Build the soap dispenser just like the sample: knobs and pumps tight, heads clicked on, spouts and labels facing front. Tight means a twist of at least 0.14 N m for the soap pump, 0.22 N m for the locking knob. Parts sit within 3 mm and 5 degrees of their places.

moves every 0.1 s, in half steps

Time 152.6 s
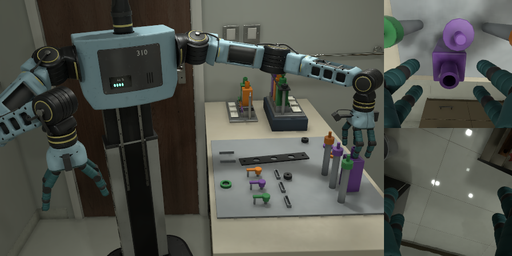C525 R427620418500600500593500536112t519434631i519566631m481566631r481434631e365593452 L626641496499600500499500600062t518539631i519461631m481461631r481539631e568579546

L497512501t500501500i500499500m500499500r500501500
L497512501t500504500
L497512503
L497512503
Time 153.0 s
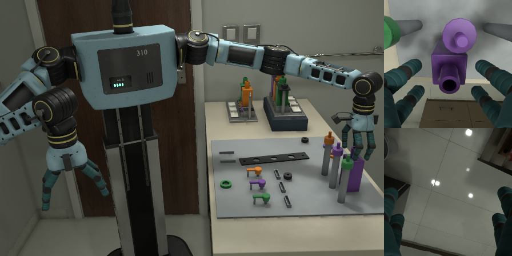C525 R427620418500600500593500536112t519434631i519566631m481566631r481434631e365593452 L626643496499600500499500600062t518539631i519461631m481461631r481539631e567580546

L497512503
L497512503
L497512501
L497512501
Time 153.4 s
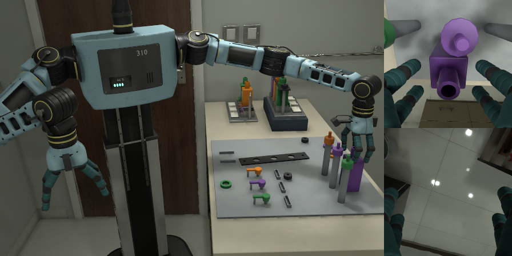C525 R427620418500600500593500536112t519434631i519566631m481566631r481434631e365593452 L626646496499600500499500600063t518540631i519461631m481461631r481539631e567581545

L497512501
L497512501
L497512501
L497512501
